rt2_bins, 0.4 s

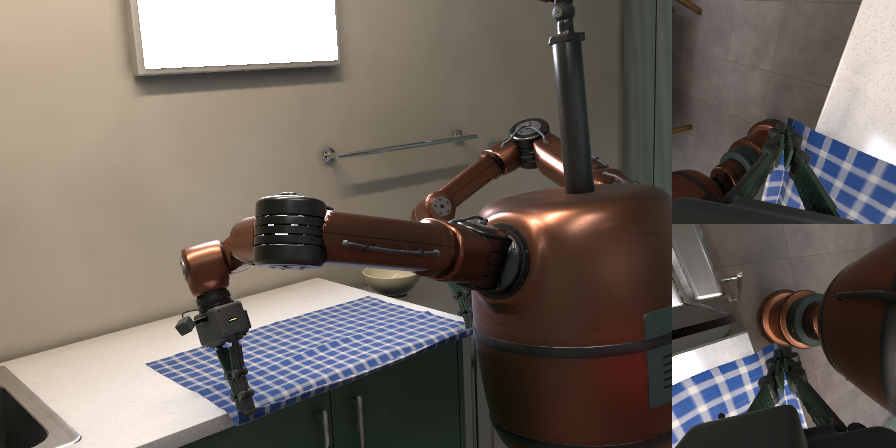R 342 -48 935, -37 0 -93, -93 -1 37, 2. L 340 564 932, -38 -1 -93, 93 0 -38, 2. Camera -757 1188 1494, 77 -61 -19, -63 -78 -7

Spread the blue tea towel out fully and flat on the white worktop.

0 129 128 128 128 128 128 246 129 128 128 128 128 128 255
